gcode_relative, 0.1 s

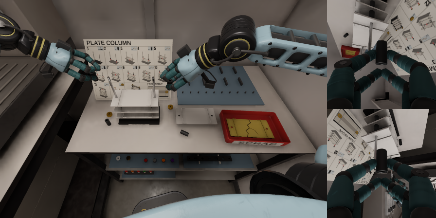R 456 -113 279, 42 55 -72, -79 61 0, 12, tips 19 -14 130, 19 15 131, -19 6 128, -19 -7 128. L 571 127 269, 11 -69 -72, 99 14 1, 12, tips 18 14 131, 19 -14 131, -19 -6 128, -19 6 128. Base. Camera 125 -18 576, 58 -14 -80, -24 -97 0

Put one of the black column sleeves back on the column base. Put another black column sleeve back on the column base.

T1 G91 G1 X14.9 Y12.6 Z1.3 A-0.3 B0.1 C0.3 S0.2
T2 G91 G1 X-3.6 Y-14.9 Z2.4 A0.0 B0.0 C0.0 S0.0
